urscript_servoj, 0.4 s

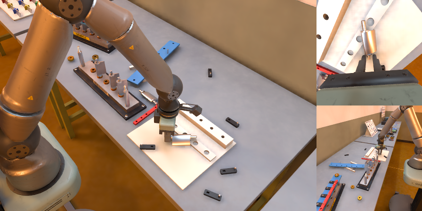R joints 15 27 -6 122 5 30 23, 436 -148 26, 0 0 -100, -75 -66 0, 20. Torso joints 530. Camera 24 -570 782, 46 52 -72, 75 -66 -1
servoj([0.2704, 0.4775, -0.1023, 2.1373, 0.0953, 0.5281, 0.4015])
rq_move(210)
set_torso([0.530])

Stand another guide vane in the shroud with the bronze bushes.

servoj([0.2697, 0.4760, -0.1023, 2.1404, 0.0956, 0.5265, 0.4018])
rq_move(246)
